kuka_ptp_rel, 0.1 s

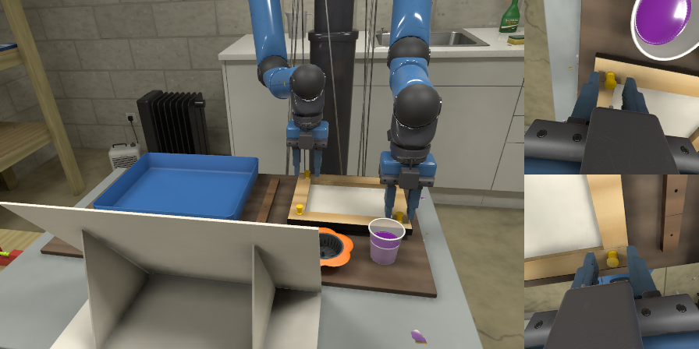R joints -24 16 91 0 -106 24, 490 -31 848, 0 0 -100, 1 -100 0, 39. L joints -4 36 59 0 -95 5, 640 172 848, 0 0 -100, 1 -100 0, 33. Torso joints 692. Base. Camera 1291 47 1297, -84 -21 -49, -20 98 -6

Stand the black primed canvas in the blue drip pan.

R: PTP_REL {A1 -1.53, A2 -0.42, A3 2.05, A4 -2.63, A5 -0.77, A6 -1.30}
R: GRIP(65.6)
L: PTP_REL {A1 0.80, A2 -0.62, A3 3.16, A4 0.02, A5 -2.54, A6 -0.78}
